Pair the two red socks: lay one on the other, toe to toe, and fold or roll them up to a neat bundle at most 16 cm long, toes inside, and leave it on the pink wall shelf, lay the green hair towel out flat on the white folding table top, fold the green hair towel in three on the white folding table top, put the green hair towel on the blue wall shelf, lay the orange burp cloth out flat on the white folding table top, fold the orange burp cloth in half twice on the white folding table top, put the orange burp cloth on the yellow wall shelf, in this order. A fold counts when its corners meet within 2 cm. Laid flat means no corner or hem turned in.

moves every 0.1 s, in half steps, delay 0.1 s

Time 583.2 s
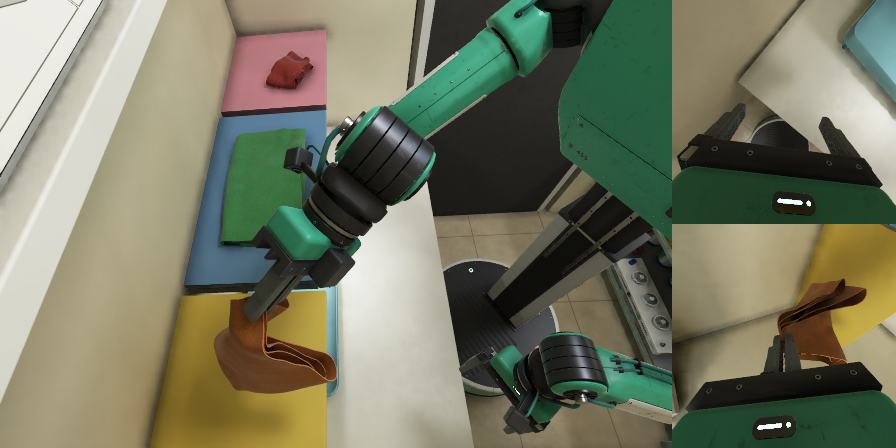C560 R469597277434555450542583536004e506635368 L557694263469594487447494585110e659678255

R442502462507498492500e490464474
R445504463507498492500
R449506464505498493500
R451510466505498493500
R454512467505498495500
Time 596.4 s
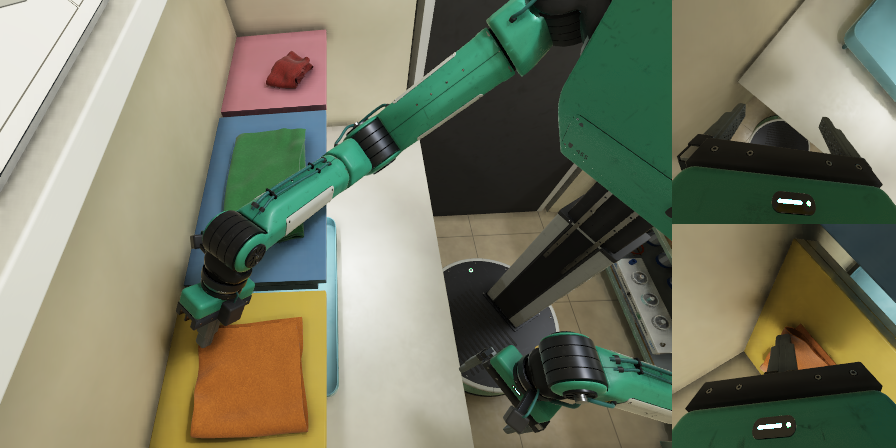C560 R431655282456575450549567556000e509644380 L557694263469594487447494585110e659678255

R508504510
R508504508
R508500507e498498509
R505500505
hold
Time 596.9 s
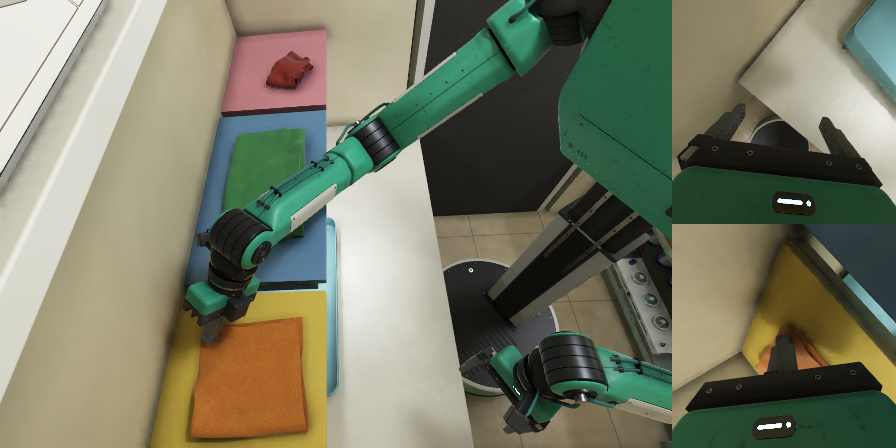C560 R433656284456574450549567556000e510645382 L557694263469594487447494585110e659678255

hold
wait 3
R507498503
R509500502
R509500502
R509500502
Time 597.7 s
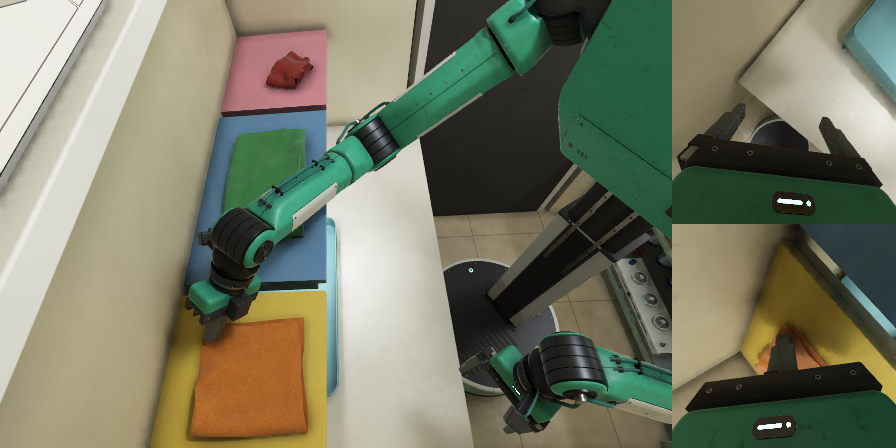C560 R433657285456574450549567556000e510646383 L557694263469594487447494585110e659678255

hold
R506500501
hold
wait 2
R502498502
R502490502
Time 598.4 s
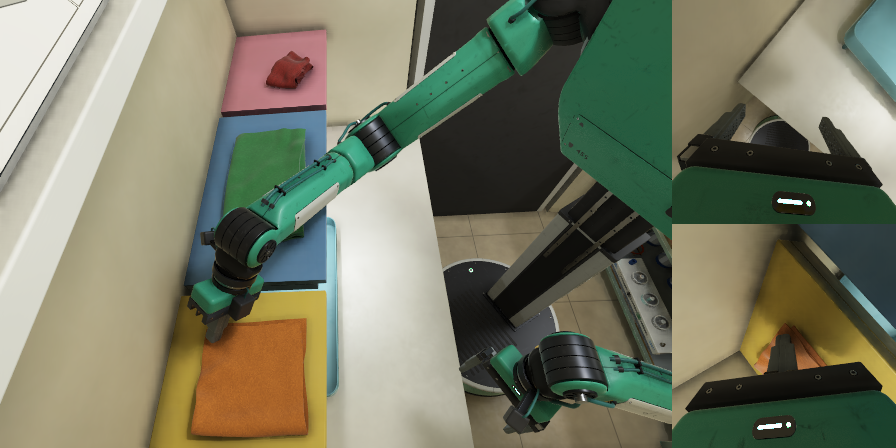C560 R434657285456574450549567556000e510646384 L557694263469594487447494585110e659678255

R504482501
R505472503
R507466505500500500514
R514466507500500500510
R523472509500500502520
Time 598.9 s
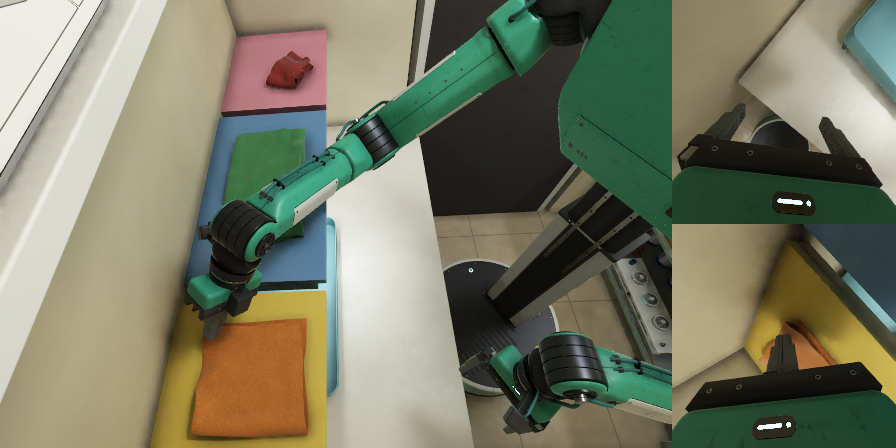C560 R435651285456575450549567556011e509645384 L557694263469594487447494585110e659678255

R538476514
R553476517500500500510
R570476519
R581476523500500500510e514520528
R594478526
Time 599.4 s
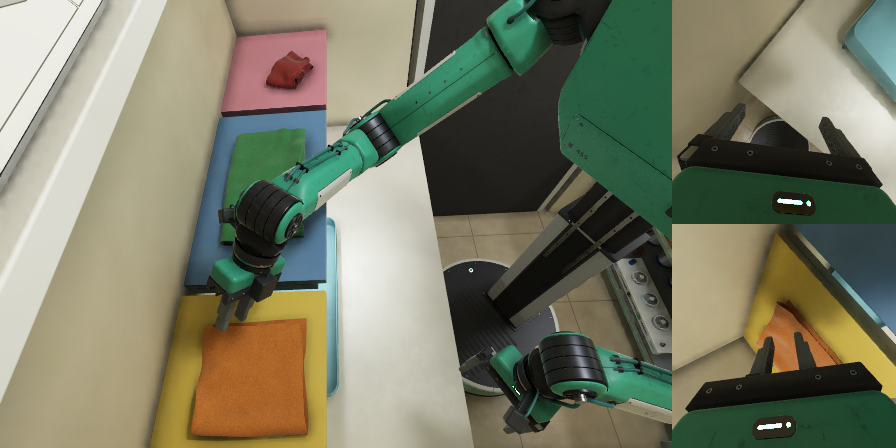C560 R448645289456574450548567556039e511648388 L557694263469594487447494585110e659678255

R594480526
R563488517
R526496506
hold
hold
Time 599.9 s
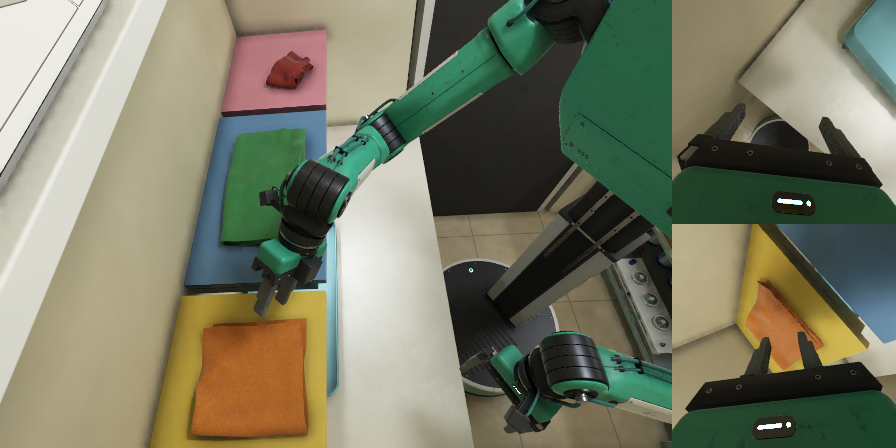C560 R463642294456574450548567556040e515653394 L557694263469594487447494585110e659678255

R502498500
hold
R504496501
R504496501
hold
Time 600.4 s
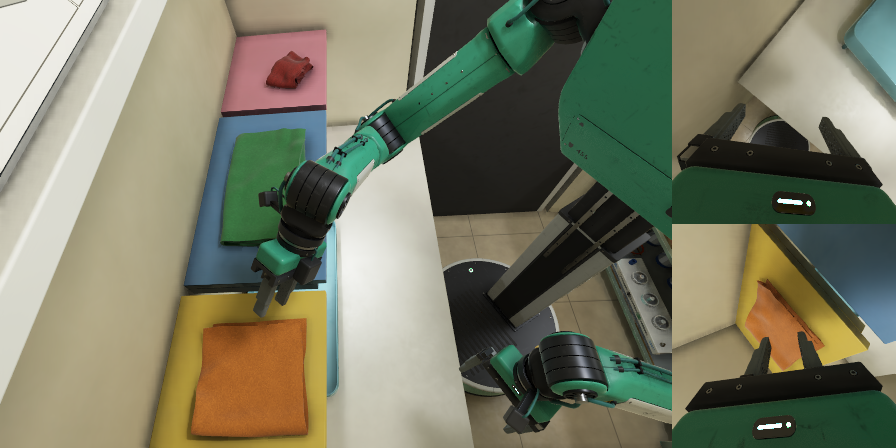C560 R463642294456574450548567556040e515653393 L557694263469594487447494585110e659678255

hold
R470500494500500500490
R438504487500500500480e480476484
R424508482
R429510483500500500490
R437510485
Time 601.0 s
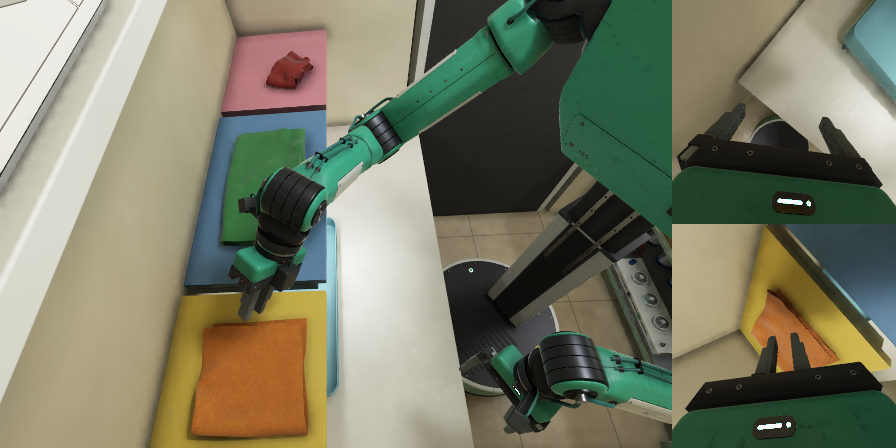C560 R452643291456575450549567557020e512649391 L557694263469594487447494585110e659678255

R444512490498500500490
R451514492
R456514494
R462518494
R466522495
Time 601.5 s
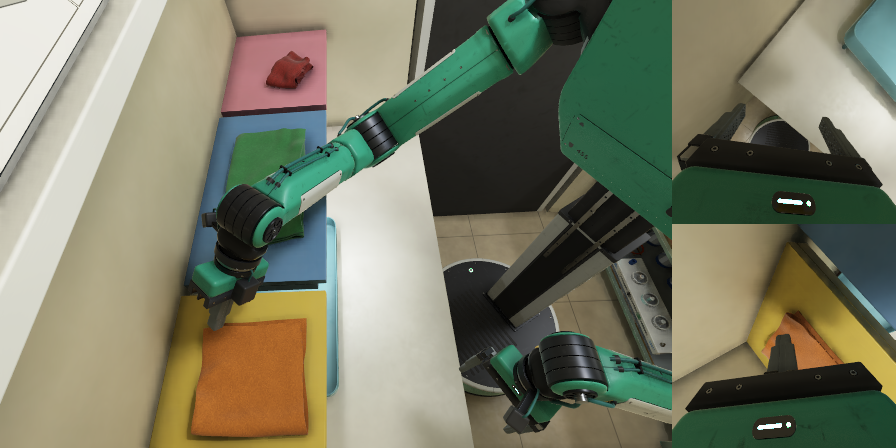C560 R438647287456574449549567556000e509645385 L557694263469594487447494585110e659678255

R475522497
R483520498
R494520499
R500516500
R503514503e499502504
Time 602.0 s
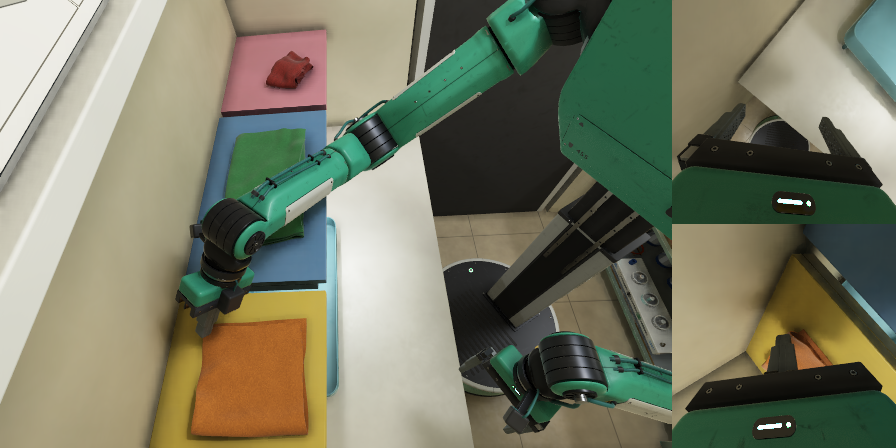C560 R431653286456574449549567556000e509644383 L557694263469594487447494585110e659678255

R503512503
R503510503
R504506501
hold
hold
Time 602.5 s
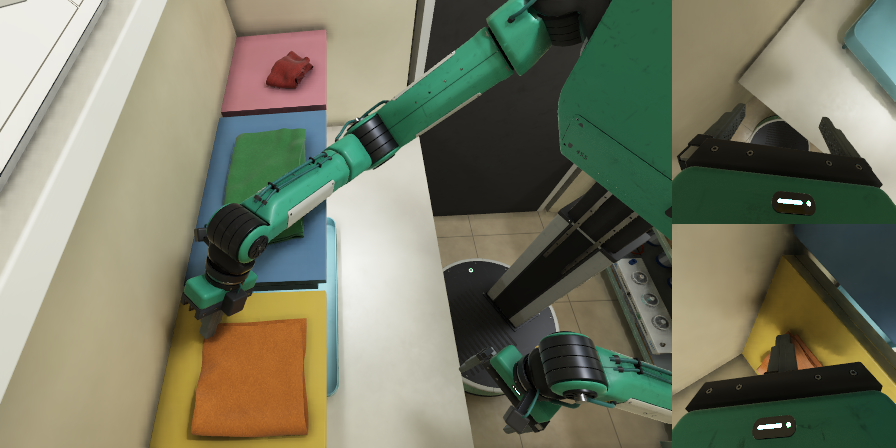C560 R431657286456574449549567556000e509645384 L557694263469594487447494585110e659678255

R502500502
hold
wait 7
R502490500
R502482500
R502474500
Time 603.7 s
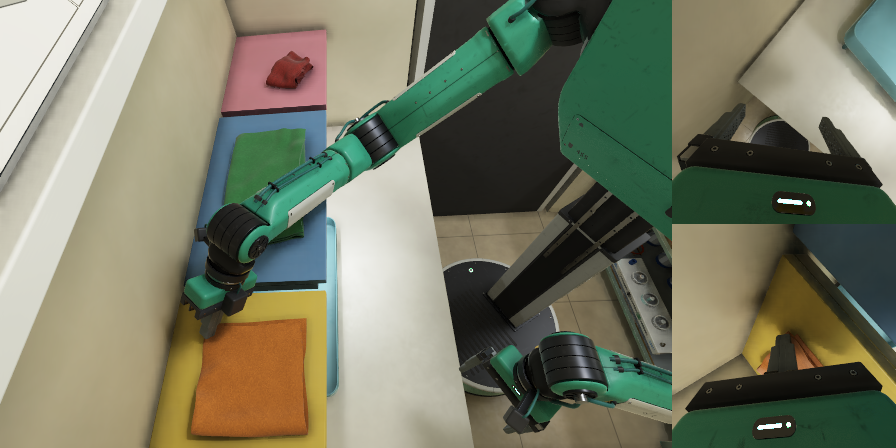C560 R431656286456574449549567556000e509645384 L557694263469594487447494585110e659678255

R504470501500500500514
R515460505500500500513
R531454510500500500519
R546452514
R559458518500500500518
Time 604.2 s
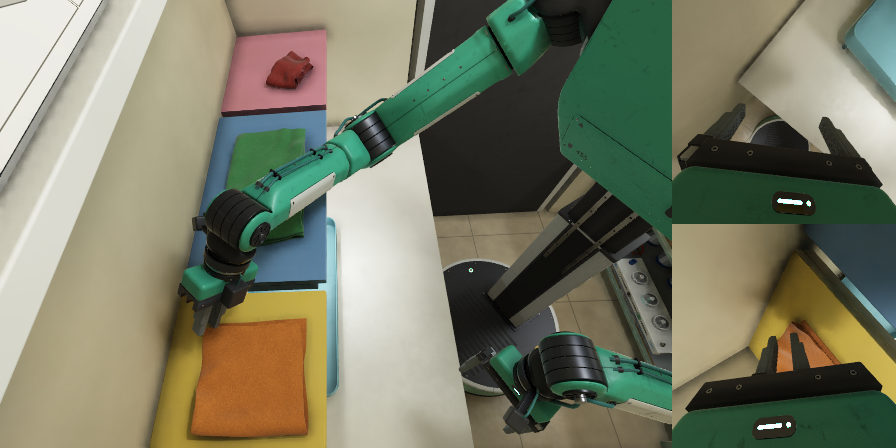C560 R435647287456574449549567556025e508644385 L557694263469594487447494585110e659678255

R565468516
R567478516500500500512e509512523
R567486518
R570486519500500500512
R576488520
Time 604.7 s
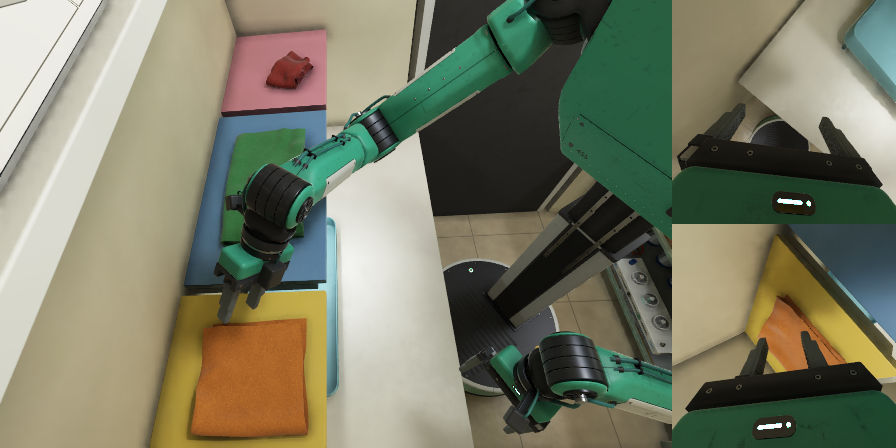C560 R452641292456574449549567556059e510647391 L557694263469594487447494585110e659678255

R580486519500500500512
R584488520
R589488521500500500513e516518517
R593490522
R597492523502500500512
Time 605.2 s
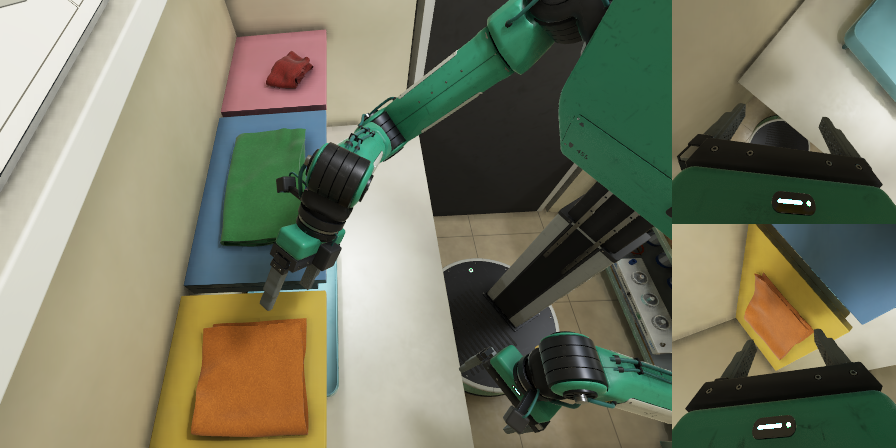C560 R473637297456574449548568556086e515653396 L557694263469594487447494585110e659678255

R602494524
R604494526500500500512e523520511
R608498527
R605500528
R572502519
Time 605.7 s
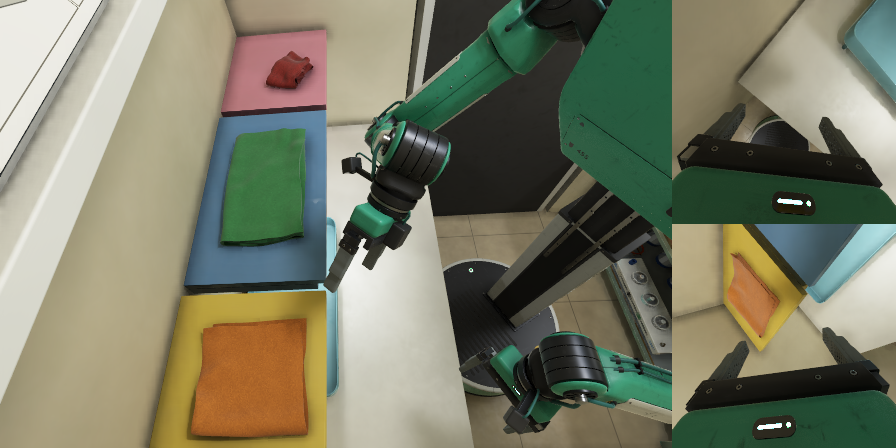C560 R499636304455574449548568556110e521659399 L557694263469594487447494585110e659678255

hold
hold
hold
hold
hold
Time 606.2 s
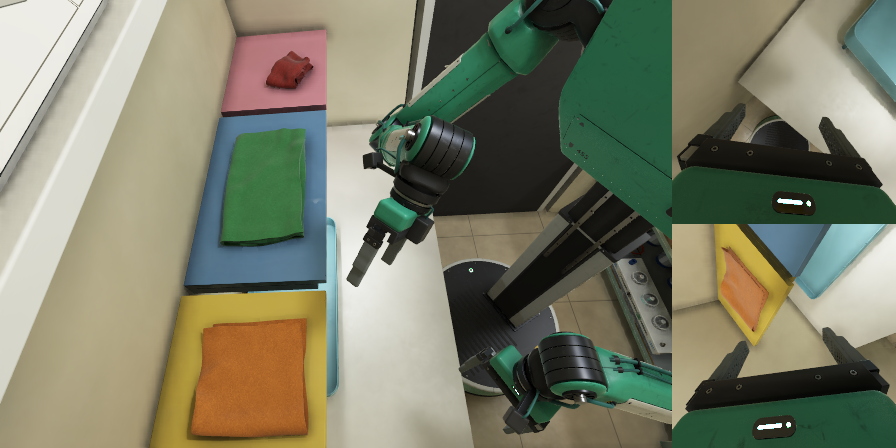C560 R504637306456574450548567556110e524661399 L557694263469594487447494585110e659678255

hold
hold
hold
hold
hold
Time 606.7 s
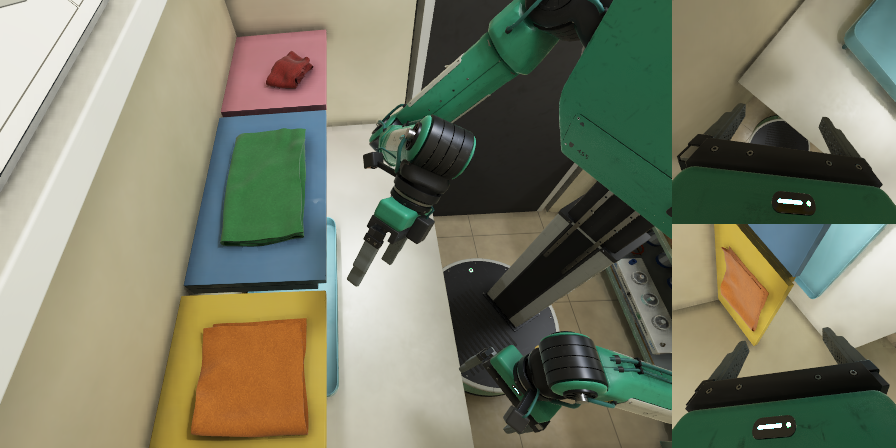C560 R505637306456574450548567556110e524661399 L557694263469594487447494585110e659678255

hold
hold
hold
hold
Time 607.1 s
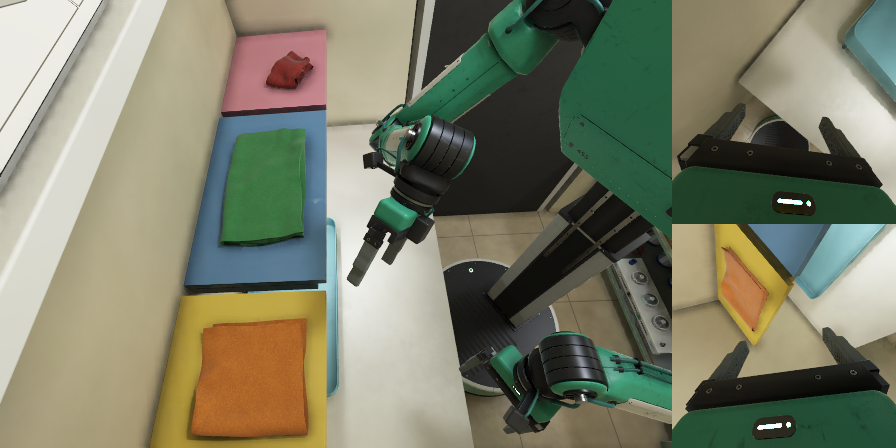C560 R505637306456574450548567556110e524661399 L557694263469594487447494585110e659678255

hold
hold
hold
hold
hold
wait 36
done
